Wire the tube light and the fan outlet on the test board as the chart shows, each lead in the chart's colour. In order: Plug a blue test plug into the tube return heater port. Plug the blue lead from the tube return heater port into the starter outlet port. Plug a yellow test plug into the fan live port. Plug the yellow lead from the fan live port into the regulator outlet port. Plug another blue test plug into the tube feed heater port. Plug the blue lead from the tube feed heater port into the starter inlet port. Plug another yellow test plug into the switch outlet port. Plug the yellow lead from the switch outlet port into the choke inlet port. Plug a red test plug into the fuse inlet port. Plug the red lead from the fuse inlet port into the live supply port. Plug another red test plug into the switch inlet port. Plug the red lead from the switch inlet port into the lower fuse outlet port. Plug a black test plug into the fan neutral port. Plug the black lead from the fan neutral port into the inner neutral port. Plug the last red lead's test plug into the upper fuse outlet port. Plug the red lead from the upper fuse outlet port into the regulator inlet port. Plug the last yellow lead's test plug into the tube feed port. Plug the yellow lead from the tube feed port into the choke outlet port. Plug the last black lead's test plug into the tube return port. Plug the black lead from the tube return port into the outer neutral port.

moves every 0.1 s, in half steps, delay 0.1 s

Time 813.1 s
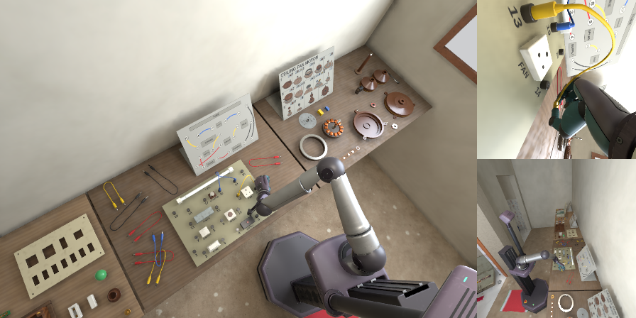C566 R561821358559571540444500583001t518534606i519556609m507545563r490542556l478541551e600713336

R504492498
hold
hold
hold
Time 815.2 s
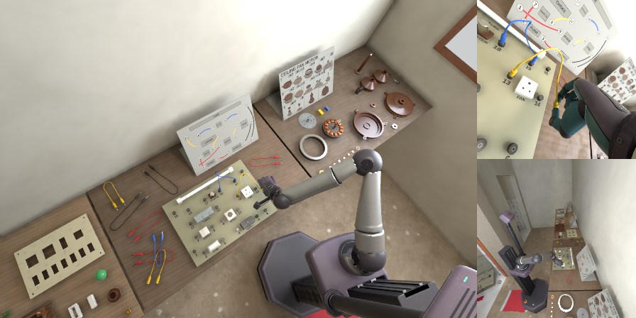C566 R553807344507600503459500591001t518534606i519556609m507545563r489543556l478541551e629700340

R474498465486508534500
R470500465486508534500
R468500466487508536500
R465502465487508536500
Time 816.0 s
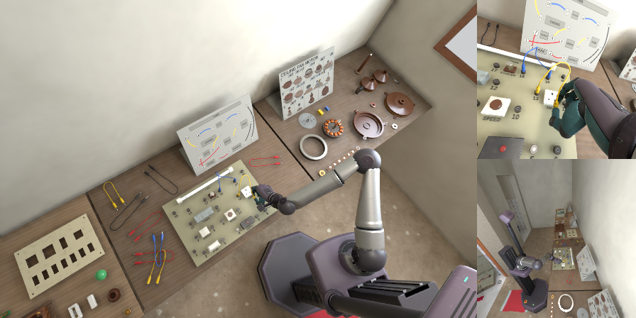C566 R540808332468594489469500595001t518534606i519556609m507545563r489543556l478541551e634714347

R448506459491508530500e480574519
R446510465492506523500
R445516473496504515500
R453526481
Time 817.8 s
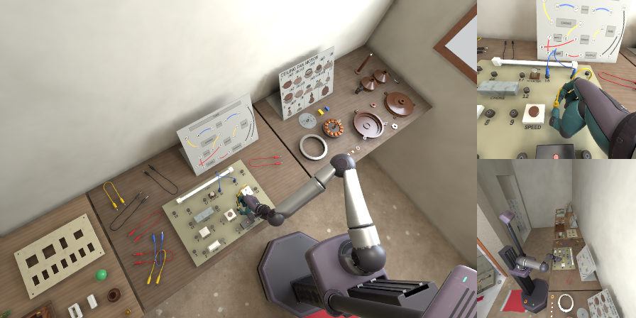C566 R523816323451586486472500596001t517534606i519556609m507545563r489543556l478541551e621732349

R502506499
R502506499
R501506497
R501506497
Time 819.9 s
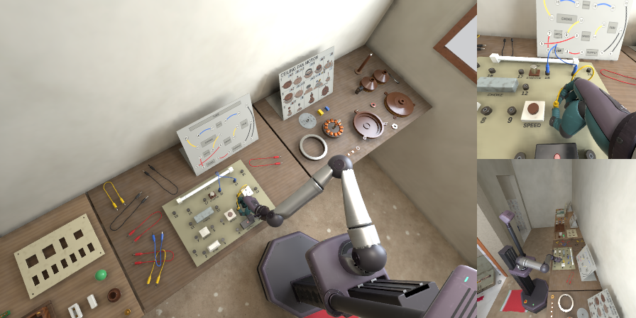C566 R523820323451586486472500596001t517535606i518556609m507545562r489543556l478542551e621736350

R503508497
R503508497
R503510497
R503510497
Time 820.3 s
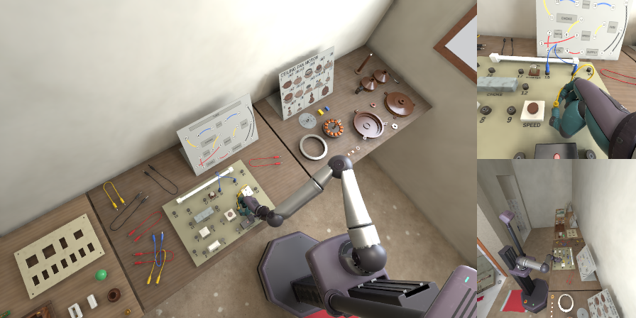C566 R523821323450586486473500596001t518535606i518556609m507545562r489543556l478542551e621736350

R503512497
hold
R501510497
R501508497
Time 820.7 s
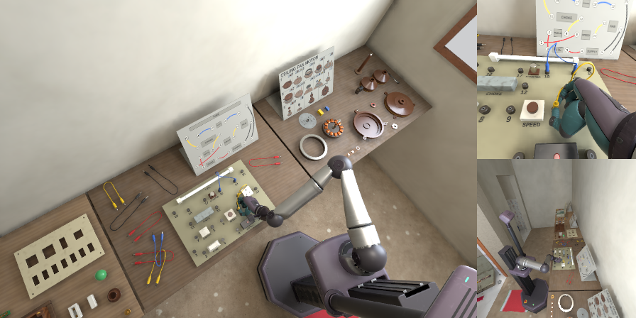C566 R523822323450586486473500596001t518535606i518556609m507545562r489543556l478542551e621737350

R501510497
R501510497
hold
R503512497
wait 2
R501506497
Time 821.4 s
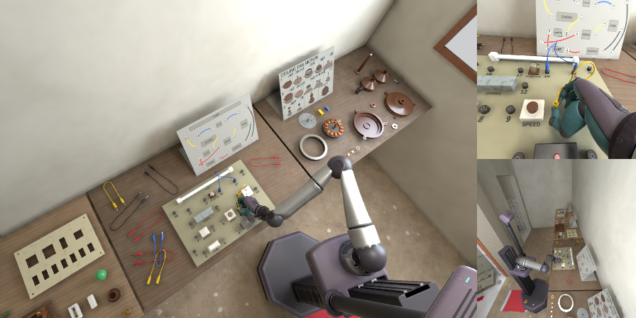C566 R523822323450586486473500596001t518534606i518556609m507545562r489543556l478542551e621737350

R503502497t501515492i503486490m500499503r500499502l501499501
R503500497t500504497i501498496m500498507r500499503l501498505
R503498497t499497501i499507499m499500508r501498508
R508494499t499495502i499508499m499500509
R513490501t499494502i498508500m500500503r500499505
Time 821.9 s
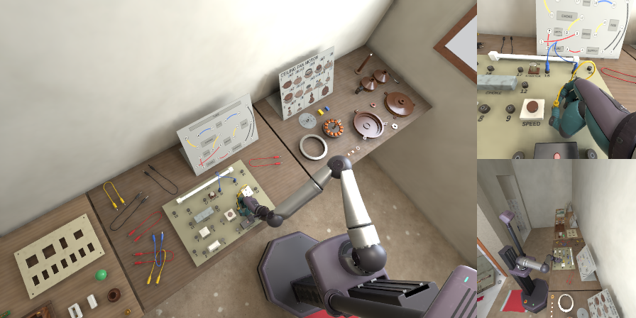C566 R523822322451586486472500596003t518534606i518559607m506544570r490541562l478540555e621737350

R519482505t500497500i499505500m500500502r500499503l500500502
R523474508t500500499i499503500m500500502
R527462508i500499500m500500502e534472503
R529450507l500500501
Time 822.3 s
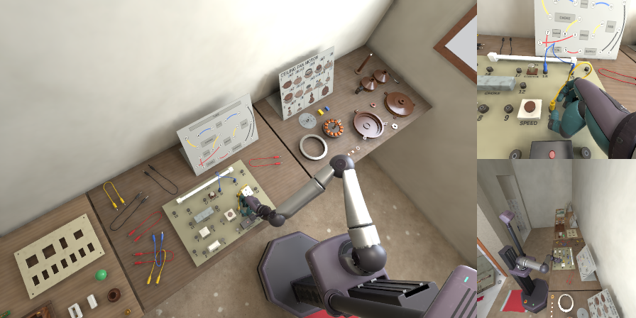C566 R526820323451586486473500596010t517530607i517566607m506544573r490540566l478540557e623735350

R527442506l501499502
R521442504
R514458503
R509478501
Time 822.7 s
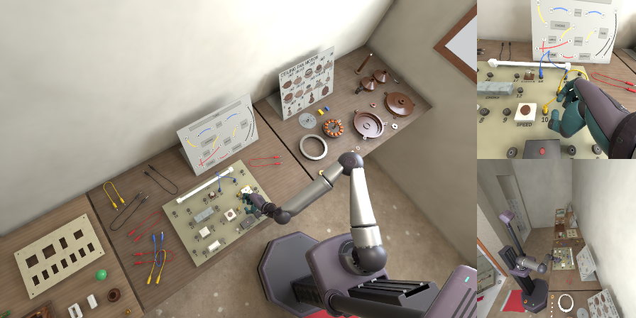C566 R530810324451586486473500596009t517530606i518564607m506544574r490540566l479539559e630726350

hold
hold
hold
R502496499
R507482501500504500500
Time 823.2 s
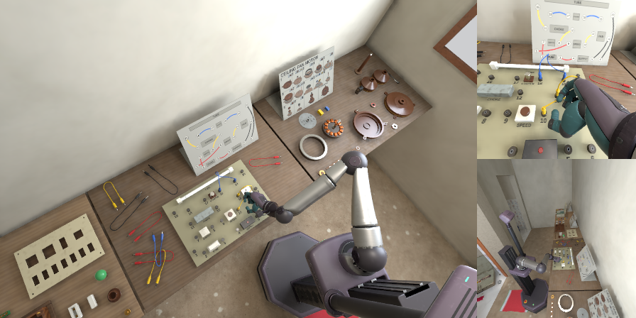C566 R531809325451586486473500596009t517530606i518564607m506544574r490540566l479539559e630725349

R511462506500506500500e515476496
R522438515500512500500
R530422524501518502500
R536428534501528502500
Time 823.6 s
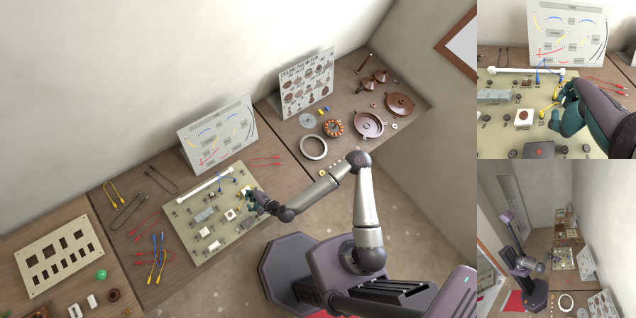C566 R532802326450586488477500597009t517530606i518564607m506544574r490540566l479539559e632721349

R537446545501534502500
R534466553499538503500e521482493
R529478557499540503500
R526484561499542503500
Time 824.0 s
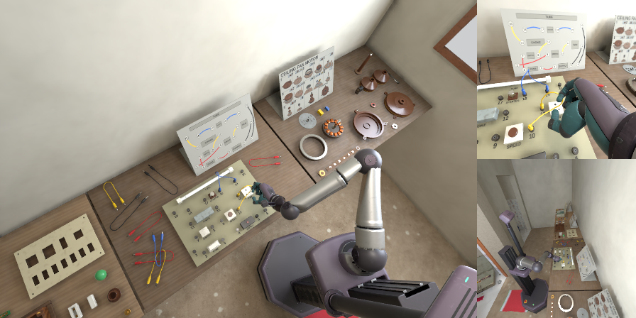C566 R538794334448585498496500600009t517530606i518564607m506544574r490540566l479539559e637713347

R524486561501542502500
R522490562501542502500e496504500
R520492561501540502500
R516494563501540502500
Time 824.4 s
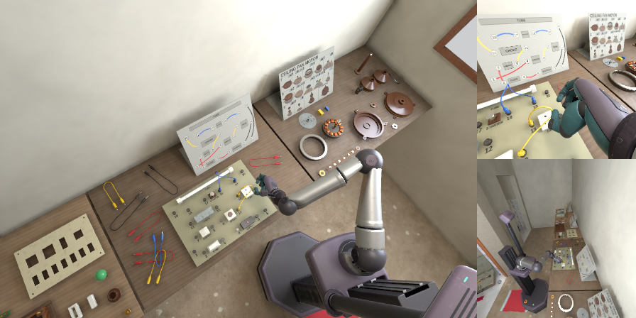C566 R542792347448585512522500597009t517530606i518564607m506544574r490540566l479539559e638714346

R512494564501540502500
R510496559501538502500
R509496553501532502500
R508498540503524501500e486512504
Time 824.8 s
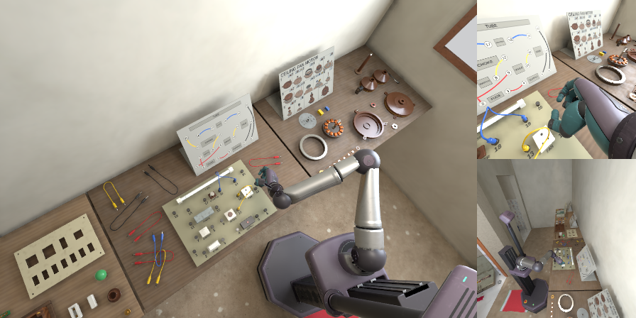C566 R544791357451584523543501590009t517530606i518564607m506544574r490540566l479539559e635714347

R506498530502518499500
hold
R503498507500506500500
R503498501
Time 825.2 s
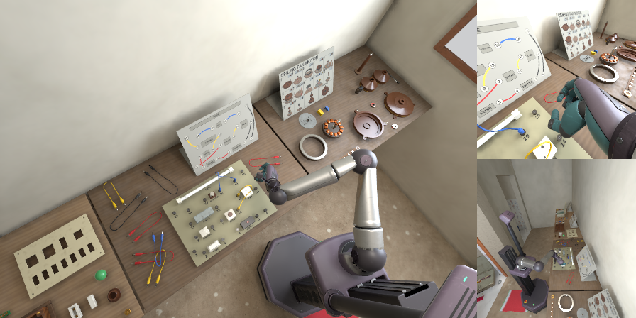C566 R544791361453584527550500587009t517530606i518564607m506544574r490540566l479539559e634715347

hold
hold
hold
B499504500
B497510500
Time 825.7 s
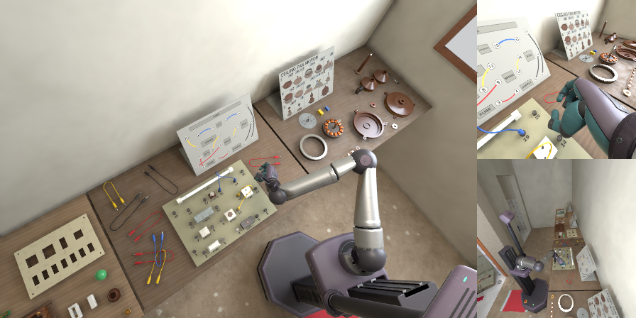C566 R544791361453584527550500587009t517530606i518564607m506544574r490540566l479539559e634716347

B494518500
B492525500
B490533500
B488539500
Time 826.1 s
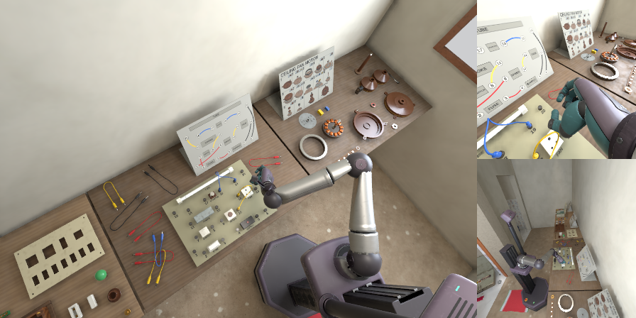C566 R536791355453584527550500587009t517530606i518564607m506544574r490540566l479539559e625715341

B486545500
B485550501
B483556501
B482560500
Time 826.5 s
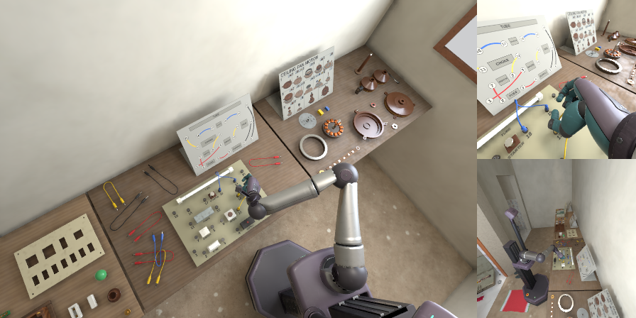C566 R518791342453584527550500587009t517530606i518564607m506544574r490540566l479539559e607715328

B481564500
B480566500
B479568500
B479570500
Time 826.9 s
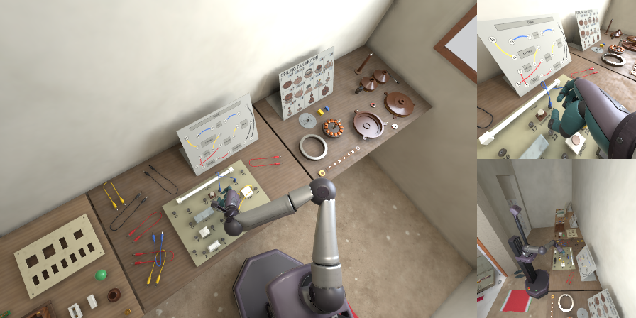C566 R494791326453584527550500587009t517530606i518564607m506544574r490540566l479539559e583716311

B479570501
B478570501
B479569500
B480567500
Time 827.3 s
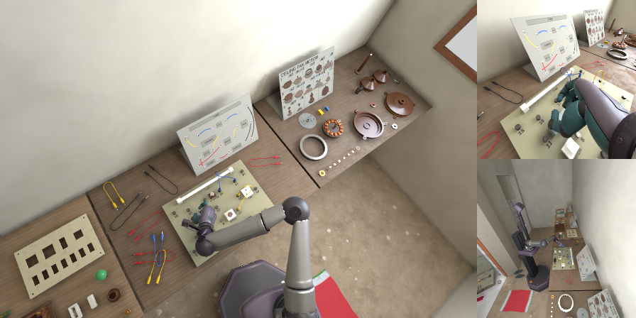C566 R468791307453584527550500587009t517530606i518564607m506544574r490540566l479539559e557716293

B481564500
B481560500
B482556500
B484551501
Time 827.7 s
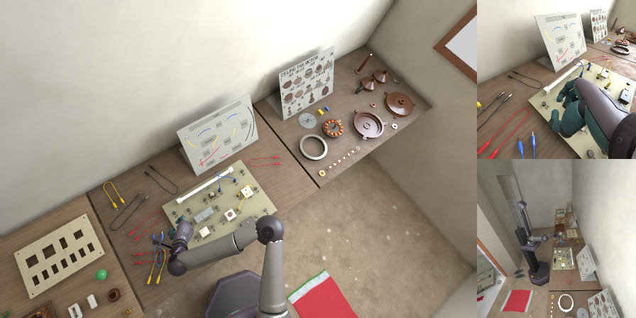C566 R446791292453584527550500587009t517530606i518564607m506544574r490540566l479539559e535716278

B486546501
B488540500
B490533500
B492526500
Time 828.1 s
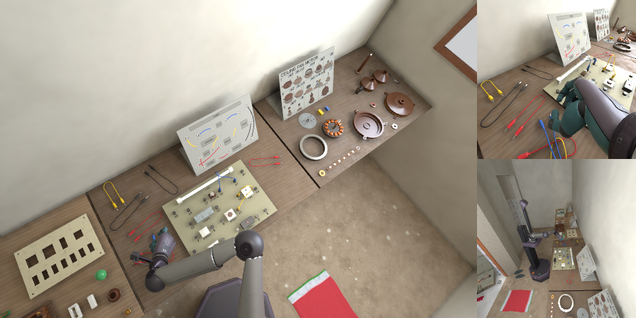C566 R431791281453584527550500587009t517530606i518564607m506544574r490540566l479539559e520716267

B494519500
B497512500
hold
hold
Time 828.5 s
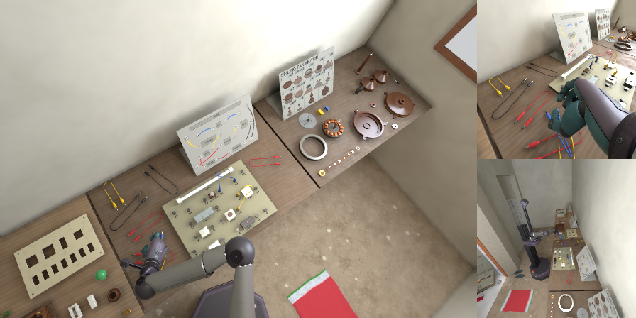C566 R426791278453584527550500587009t517530606i518564607m506544574r490540566l479539559e516715264

hold
hold
hold
hold
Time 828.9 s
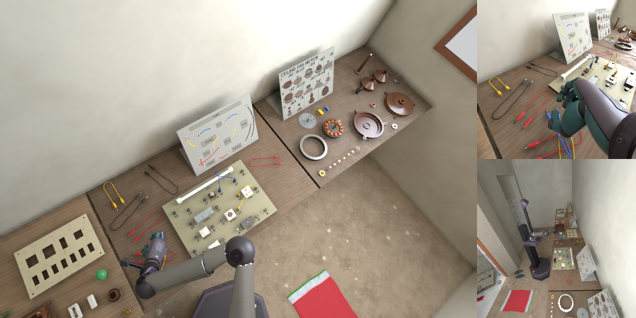C566 R426791278453584527550500587009t517530606i518564607m506544574r490540566l479539559e515716264

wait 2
R500500504499506498500
R497504508499514498500
R493512514497526497500
R490520517496534495500
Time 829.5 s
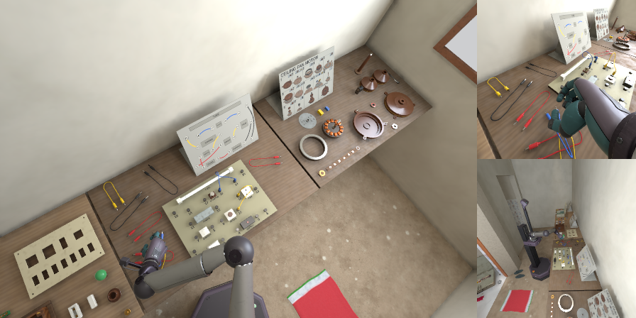C566 R426792279455584529553500584009t517530606i518564607m506544574r490540566l479539559e512717264

R487526521495540493500
R487534521494542492500
R490542522492542492500
R493552520492542492500
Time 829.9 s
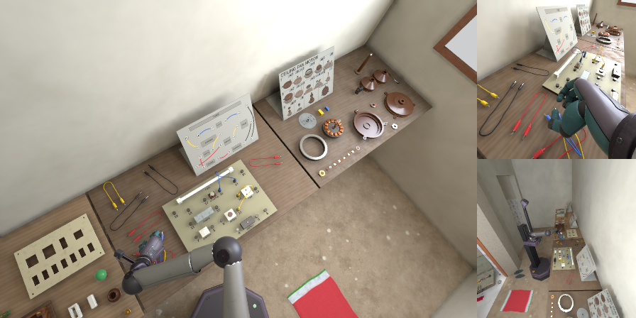C566 R424796283465587535571500570009t517530606i518564607m506544574r490540566l479539559e501722264

R495562519491542493500e442564497
R496572515491542493500
R496584511491540493500
R496590506491536495500
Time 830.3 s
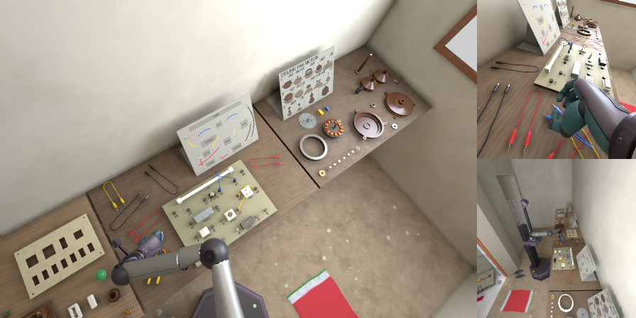C566 R423807286477590537586500551009t517530606i518564607m506544574r490540566l479539559e492733263

R499586503492530497500
R499576498492522497500
R501558497495514498500
R501540497497508499500
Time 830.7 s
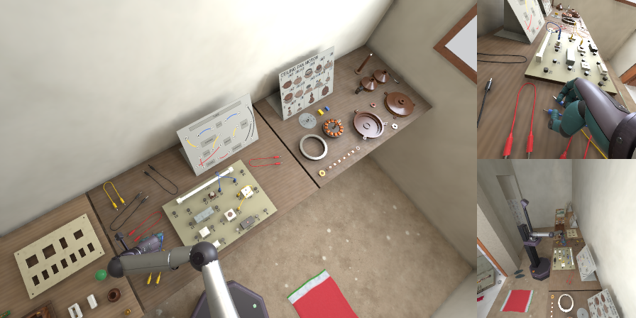C566 R422822287486592536593500536009t517530606i518564607m506544574r490540566l479539559e485742261

R502522499
hold
hold
hold
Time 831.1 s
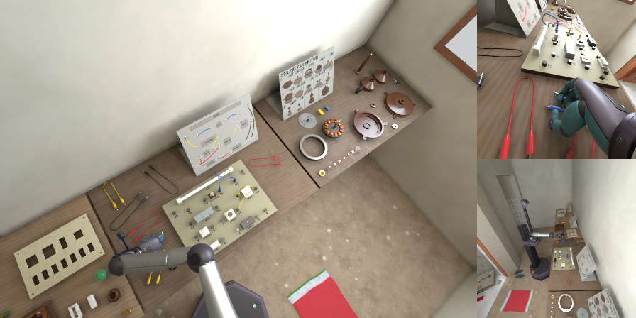C566 R422826287487593536594500534009t517530606i518564607m506544574r490540566l479539559e484744260

hold
R501502497
R501506497498500501500
R501510497
R501514497
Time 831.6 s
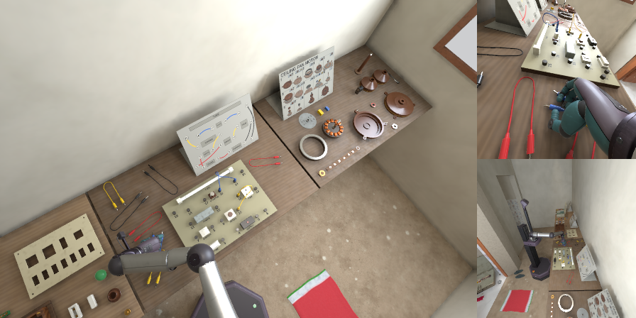C566 R422827286487593535594500534009t517530606i518564607m506544574r490540566l479539559e484745260

R503516497
R503514497
R502510499
R502508499
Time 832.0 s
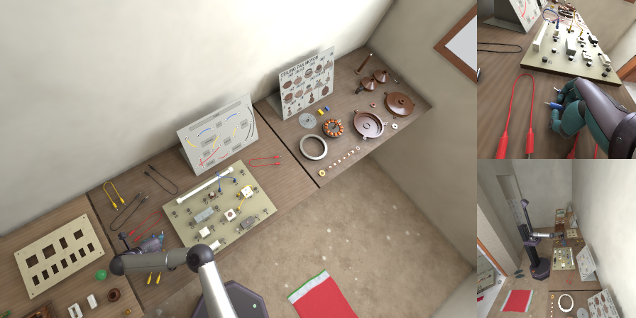C566 R422829286487593535594501534008t517530606i518564607m506544574r490540566l479539559e484746260

hold
Ri500500501
hold
hold
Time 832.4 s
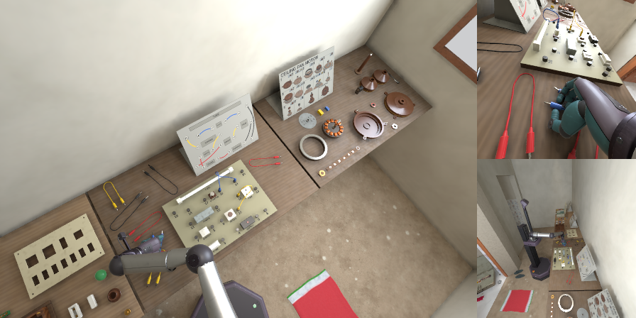C566 R422830286487593535594500534008t517531606i518563607m506544574r490540566l479539559e483747260

hold
hold
Ri499502501
hold
